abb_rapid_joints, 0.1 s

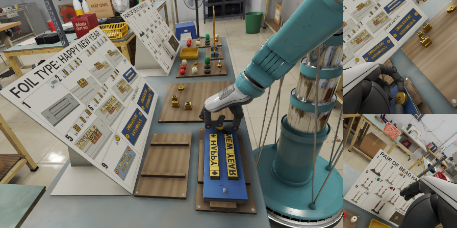R joints 42 8 -35 118 8 -114 38, 464 -89 320, 0 0 -100, 100 0 0, 96, tips 15 -12 123, 21 106 124, 4 106 125. L joints 6 73 -70 112 -21 -47 113, 262 388 15, 0 0 -100, -97 -26 0, 6, tips 8 -32 106, 27 -61 108, 6 -44 72. Torso joints 426. Base. Camera 170 822 379, 38 -73 -56, -92 -38 -13
T_ROB_R: MoveAbsJ [41.5,7.9,-34.8,117.8,8.1,-114.3,38.3], vmax, fine, tool0;
T_ROB_R: g_MoveTo 96.0;
T_ROB_R: Set_thumb [15.0,-11.9,123.1];
T_ROB_R: Set_index [21.2,105.6,124.3];
T_ROB_R: Set_middle [4.0,106.2,125.3];
T_ROB_L: MoveAbsJ [5.8,73.2,-70.1,111.6,-20.7,-46.9,113.0], vmax, fine, tool0;
T_ROB_L: g_MoveTo 5.7;
T_ROB_L: Set_thumb [8.2,-31.9,106.4];
T_ROB_L: Set_index [27.0,-61.1,108.4];
T_ROB_L: Set_middle [6.4,-44.2,71.7];
Set_torso [425.6];
Set_base [0.0,0.0,0.0];

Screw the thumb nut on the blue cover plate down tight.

T_ROB_R: MoveAbsJ [41.6,7.8,-34.9,117.7,8.1,-114.3,38.3], vmax, fine, tool0;
T_ROB_L: MoveAbsJ [5.8,73.2,-70.1,111.3,-20.7,-46.7,113.1], vmax, fine, tool0;
T_ROB_L: g_MoveTo 2.7;
T_ROB_L: Set_thumb [4.9,-33.4,106.4];
T_ROB_L: Set_index [30.0,-60.6,108.4];
T_ROB_L: Set_middle [6.4,-44.2,71.8];
Set_base [-0.2,-0.1,0.0];
